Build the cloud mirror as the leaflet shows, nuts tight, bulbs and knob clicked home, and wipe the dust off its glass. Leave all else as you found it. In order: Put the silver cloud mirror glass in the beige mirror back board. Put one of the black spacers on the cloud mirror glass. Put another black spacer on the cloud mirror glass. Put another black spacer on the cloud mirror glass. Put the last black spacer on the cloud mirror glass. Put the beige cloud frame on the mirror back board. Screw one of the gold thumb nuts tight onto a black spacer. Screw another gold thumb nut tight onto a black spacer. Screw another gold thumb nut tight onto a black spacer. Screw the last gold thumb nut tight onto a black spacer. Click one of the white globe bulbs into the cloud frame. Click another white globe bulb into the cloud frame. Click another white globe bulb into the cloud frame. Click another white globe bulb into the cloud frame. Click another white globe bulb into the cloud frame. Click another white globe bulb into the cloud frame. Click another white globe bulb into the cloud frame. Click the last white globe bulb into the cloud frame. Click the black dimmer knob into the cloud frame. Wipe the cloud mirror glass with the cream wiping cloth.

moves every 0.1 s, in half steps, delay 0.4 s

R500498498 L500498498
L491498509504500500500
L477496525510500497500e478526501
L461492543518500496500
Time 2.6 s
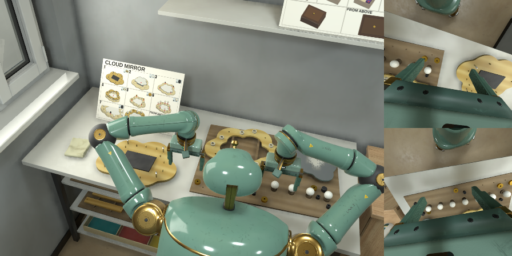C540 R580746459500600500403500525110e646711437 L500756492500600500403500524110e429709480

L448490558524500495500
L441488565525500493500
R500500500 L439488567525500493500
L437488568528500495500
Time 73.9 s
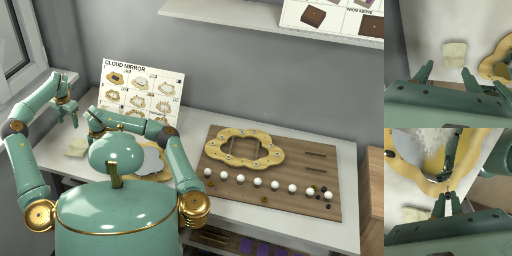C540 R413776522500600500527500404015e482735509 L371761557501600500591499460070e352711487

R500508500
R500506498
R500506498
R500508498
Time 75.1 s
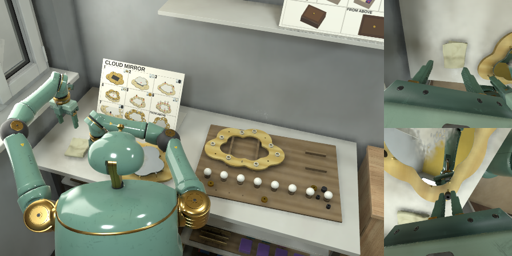C540 R413782522500600500527500404015e483739509 L371761557501600500591499460070e352711487

R500516500
R500514500
R500508500
hold
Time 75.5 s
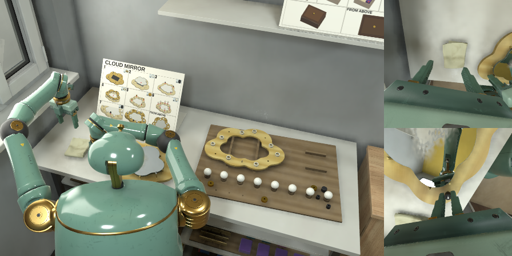C540 R413785522500600500527500404015e483741510 L371761557501600500591499460070e352711487

R500500500
hold
hold
R500498500500500500514
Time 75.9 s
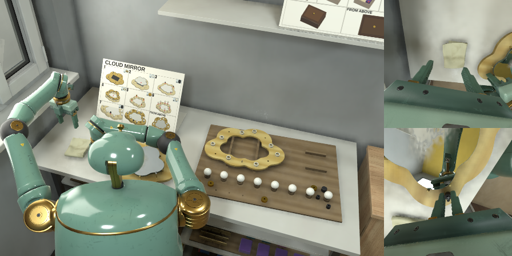C540 R413788522500600500527500404015e483743510 L371761557501600500591499460070e352711487

R500498500500500500507
hold
hold
hold
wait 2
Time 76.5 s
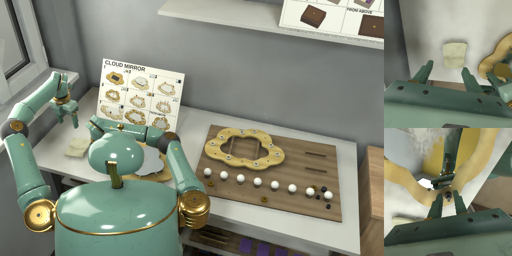C540 R413788522500600500527499404022e483743510 L371761557501600500591499460070e352711487

R500494498
R502486498
R502476498
R500466498
R500454498
R508450497
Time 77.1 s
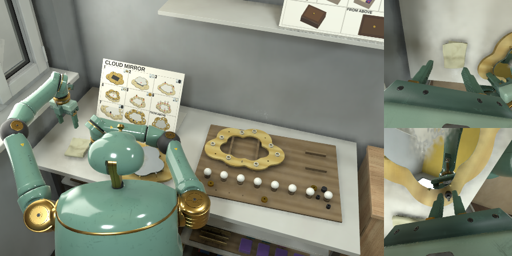C540 R413787522500600500527500404022e483743510 L371761557501600500591499460070e352711487

R540458493500502500500
R573472487500504500500
R595486483500504500500
R603496483500504498500e599514517
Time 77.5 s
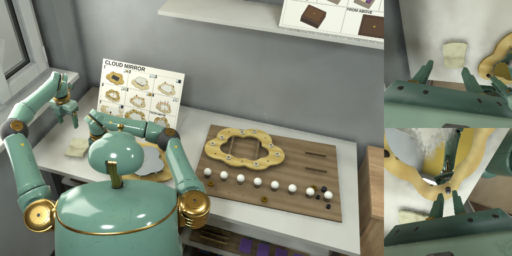C540 R413779522500600500527500404022e483738509 L371761557501600500591499460070e352711487

R605500481500506498500
R607502481498506498504
R607500481498504498500
R607500479498504498497
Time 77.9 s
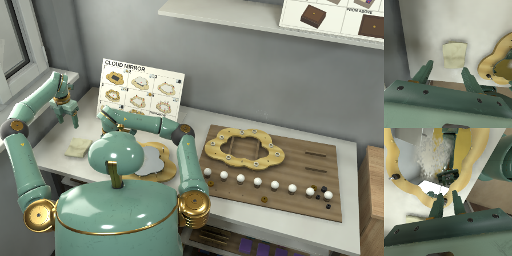C540 R429774519500600500525501403022e497735512 L371761557501600500591499460070e352711487

R607500479498504498500
R609500480500506498500
R607500479500506498500
R607500479
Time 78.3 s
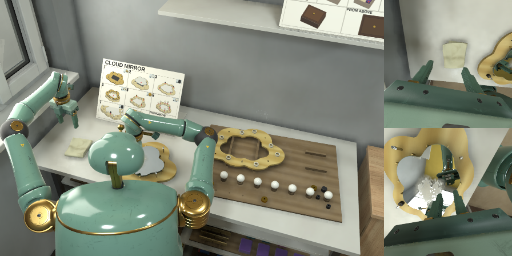C540 R452774515500600500521500402026e519738513 L371760557501600500591499460070e352711487

R609500478498504498500
R609500480498506498504
R607500481500506498500
R605498479500504500497
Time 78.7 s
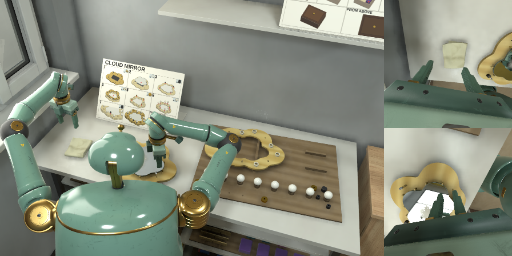C540 R478774511500600501518501402023e547740503 L371761557501600500591499460070e352711487

R605498479500504500500
R605498481498506498500
R605498481498506498500
R605498481500504498500
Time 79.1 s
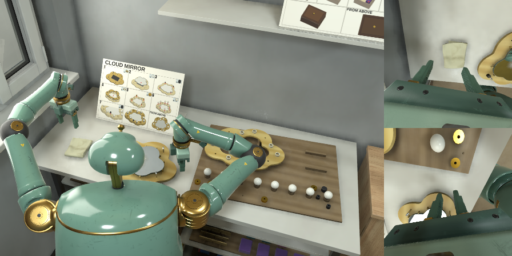C540 R499774507500600500514500401027e563740491 L371761557501600500591499460070e352711487

R605500481500504498500
R605502483500506498500
R607502483500506498500
R607500483500504498504
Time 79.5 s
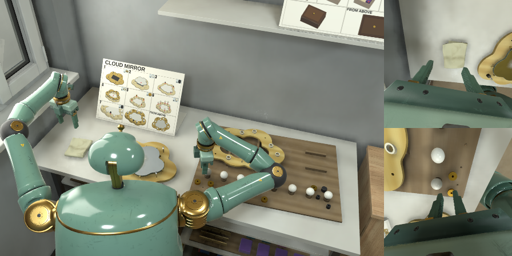C540 R521774503499600500510500401024e578742469 L371761557501600500591499460070e352711487

R607500481500504498500
R607500479500506498497
R607498479500506498500
R607498481500504498500e496486444
